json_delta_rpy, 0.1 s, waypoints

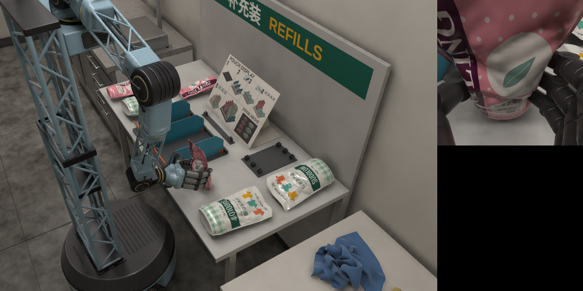R 302 -392 92, 94 -8 -34, -8 -100 2, 70, tips 0 -53 177, 30 42 180, 0 40 180, -30 36 180. Camera -360 -1431 1301, 44 61 -66, 81 -59 0

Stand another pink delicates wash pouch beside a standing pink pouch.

{"arm": {"position": {"x": -2.5, "y": 1.0, "z": 0.5}, "rotation": {"roll": 0.3, "pitch": 0.5, "yaw": -0.1}, "grip": 1.00, "thumb": {"thumb_x": 0.0, "thumb_y": -37.5, "thumb_z": -0.5}, "index": {"index_x": 0.0, "index_y": 49.0, "index_z": -2.6}, "middle": {"middle_x": 0.0, "middle_y": 50.7, "middle_z": -2.5}, "ring": {"ring_x": 0.0, "ring_y": 55.3, "ring_z": -2.3}}}
